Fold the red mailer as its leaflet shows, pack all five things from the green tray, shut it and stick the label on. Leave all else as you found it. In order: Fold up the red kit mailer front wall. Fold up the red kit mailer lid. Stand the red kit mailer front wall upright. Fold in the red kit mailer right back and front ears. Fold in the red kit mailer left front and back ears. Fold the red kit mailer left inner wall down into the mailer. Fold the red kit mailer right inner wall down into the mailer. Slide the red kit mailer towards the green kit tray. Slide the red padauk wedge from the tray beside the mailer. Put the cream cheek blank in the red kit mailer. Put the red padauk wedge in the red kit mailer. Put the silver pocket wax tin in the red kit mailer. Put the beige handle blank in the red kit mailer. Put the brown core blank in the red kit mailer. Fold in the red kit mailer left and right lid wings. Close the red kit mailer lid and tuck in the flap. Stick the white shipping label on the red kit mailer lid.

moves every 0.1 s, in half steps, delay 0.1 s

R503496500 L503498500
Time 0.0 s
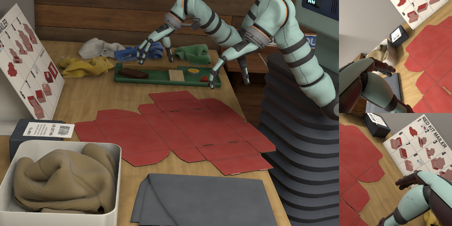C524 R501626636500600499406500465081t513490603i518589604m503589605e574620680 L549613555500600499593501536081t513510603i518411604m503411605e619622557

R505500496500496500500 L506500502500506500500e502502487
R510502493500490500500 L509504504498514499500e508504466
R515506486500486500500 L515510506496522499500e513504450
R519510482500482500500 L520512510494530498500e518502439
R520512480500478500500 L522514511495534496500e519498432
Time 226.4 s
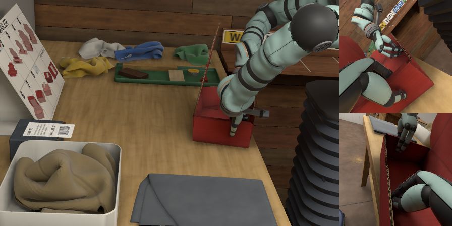C524 R570657609531593480434505425000t511543601i517537603m502540604e597601702 L556652569501598518491518402003t512473604i518457605m507456605e578560497

R488472509t503496500i500507501m501507501 Lt501500500i499500500m501500500
R484454515499500502500t502473504i502528504m501524503 Lt500501500i500499500m502500500
R484438521498502506500t501466504i501530503m500530503 Lt500501500i501499500m502499500
R492426524497502508500t502469504i500524501m500520501 L503488500t500501499i501498499m501498499
R501422526494504511500t501483500i499513498m501512499 L502472501t500502499i501497499m501497499
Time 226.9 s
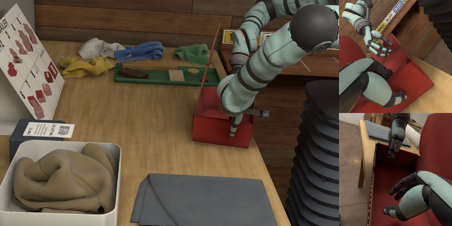C524 R566646613528594479434503425032t512518605i519562607m502564607e596594705 L556652569501598518491518402008t512475604i518455606m507454606e578560497

R510428533494504515500 L502454504500498500500t500507500i500486500m500490500
R516444549490506520500 L502442504502496497500t501513501i501485500m499486501
R521466566488508523500 L501444508506488492500t501515501i501481500m498484500
R525484574487508528500 L501456516507480488500t500516500i500482500m499484499
R525494574487506528500 L502468521508476486500t500511500i498486500m497486499
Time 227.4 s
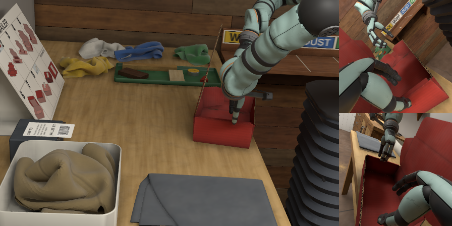C524 R568632624512595471431487429051t513508605i518571605m503572606e609583719 L556641570502598520496520402035t513487605i519439605m507440606e580551496

R526500575487508528500 L500476523511476486500t500505500
R525506574488508529500 L502482521511476486500t500501500i499497500
R527512570488508529500 L503486520511474486500
R528522569487506528500 L502488521511474486500
R529536564488506526500 L500488523511476486500
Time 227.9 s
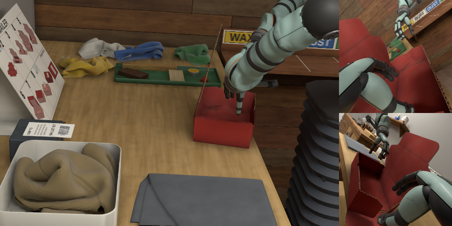C524 R574633646481589459434457438052t513507605i518571605m503572606e636575729 L556635577511594531525528407058t513496605i518425605m504426605e582552493

R528548563488508526500 L502490524511476486500
R526554565488510526500 L504492525511474486500
R525554564490510527500 L502494527511474486500
R524554561490508527500 L503494532511476486500
R520560550489508524500 L504496538511476486500
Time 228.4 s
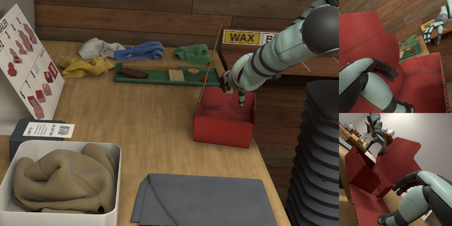C524 R580646663457576451443435449052t513507605i518571605m503572606e660585728 L557633585515589543550531419058t512496604i518425605m504426605e582559491

R515568534492506517500 L504498541511474486500
R508564516497504510500 L504500545511474486500
R503546502 L503502550511474486500
R498526493 L504504551511474486500
R492508487 L504502551511474486500
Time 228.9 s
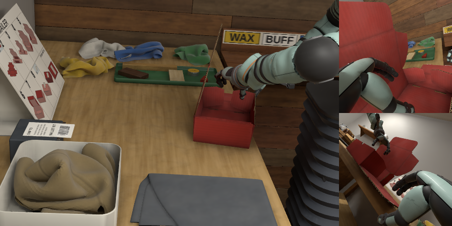C524 R582661669447568449450426454052t513507605i518571605m503572606e665600722 L557633599516582555572528437058t512496605i518425605m504426605e581575493

R486500482 L506502552512474487500
R483498480 L507502550511474488500e505572534
R480498477 L506502549510474487500
R480498477 L504502551511474486500
R478502479 L506502552511474486500
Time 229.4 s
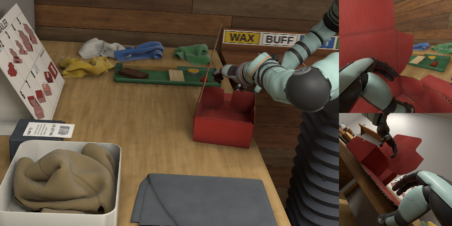C524 R577663664447568450450427454052t513507605i518571605m503572606e662604720 L558634613513574566589521459058t512496605i518425605m504426605e582593501

R480510480 L506502552510476487500
R486512485 L505500544508478489500
R496510492 L506498532508484493500
R501508496 L504498518505490496500
L502498507
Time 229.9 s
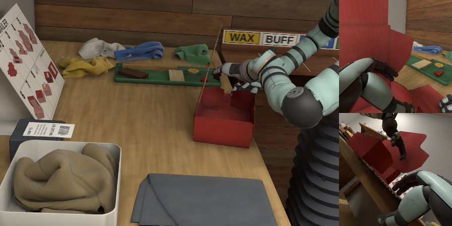C524 R574666661447568450450427454052t513507605i518572605m503572606e659609718 L559635626507568573597514478058t512496605i518425605m504426605e585609513

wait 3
Rm500498500
L502498497
hold
Ri499499501
Rm500498499
hold
Ri500498500m500497499
L502498504
